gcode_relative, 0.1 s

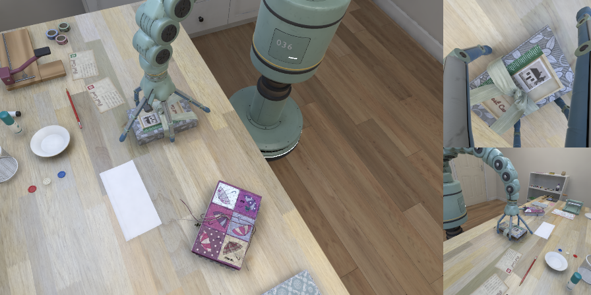R 530 -310 767, 0 -1 -100, -71 -70 0, 161, tips 0 -87 191, 138 -45 166, 51 70 191, -51 70 191, -139 -45 165. Camera 1029 -13 1574, -50 -9 -86, -32 95 8

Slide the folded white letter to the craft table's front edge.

G91 G1 X0.0 Y0.0 Z9.9 A0.0 B0.0 C0.0 S166.1
M100 (thumb) 0.0 -4.1 0.6
M100 (middle) 3.0 3.0 0.1
M100 (ring) -3.0 2.0 0.2
